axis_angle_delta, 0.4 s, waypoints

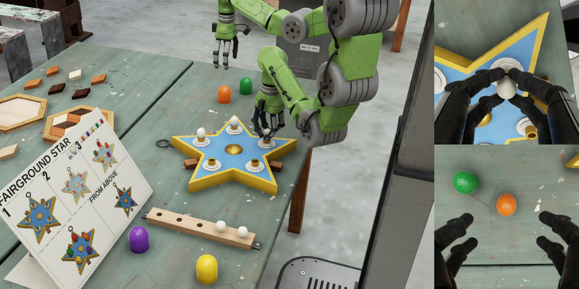R 559 -388 176, 0 0 -100, 0 100 0, 82, tips 18 -49 147, 18 49 147, -18 49 147, -18 -49 147. L 317 -96 86, 0 0 -100, -91 41 0, 3, tips 18 9 147, 18 -10 147, -18 -9 147, -18 10 147. Base. Camera 30 1187 941, 28 -77 -57, -94 -34 0

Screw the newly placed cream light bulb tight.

right position: 0.0 0.0 0.0; rotation: -0.71 -0.71 -0.03 0.1; gripper: 8.2; thumb: 0.0 0.0 0.0; index: 0.0 0.0 0.0; middle: 0.0 0.0 0.0; ring: 0.0 0.0 0.0
left position: 0.0 0.0 0.1; rotation: 0.01 0.01 -1.00 5.0; gripper: 0.0; thumb: 0.0 -1.0 -0.4; index: 0.0 1.3 -0.5; middle: 0.0 1.3 -0.5; ring: 0.0 -1.3 -0.5
base: 0.0 0.0 0.0
